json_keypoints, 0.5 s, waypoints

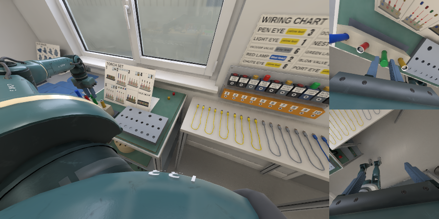R 381 -336 499, 0 0 -100, 0 -100 0, 110. L 253 751 171, -1 0 -100, 45 -90 0, 29. Base. Head 38 44. Camera 94 50 587, 57 44 -70, 61 -79 0
{"right": {"points": [380.5, -336.2, 619.3, 380.7, -271.3, 499.3, 380.5, -401.3, 499.4]}, "left": {"points": [254.0, 751.4, 291.3, 264.1, 729.4, 171.2, 242.3, 773.2, 171.4]}, "base": [0.0, 0.0, 0.000], "head": [0.659, 0.769]}

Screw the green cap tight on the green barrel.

{"right": {"points": [380.4, -336.3, 619.3, 380.5, -271.4, 499.3, 380.3, -401.4, 499.4]}, "left": {"points": [254.1, 751.2, 291.5, 261.2, 735.6, 171.4, 245.3, 766.8, 171.5]}, "base": [0.0, -0.1, 0.000], "head": [0.657, 0.768]}
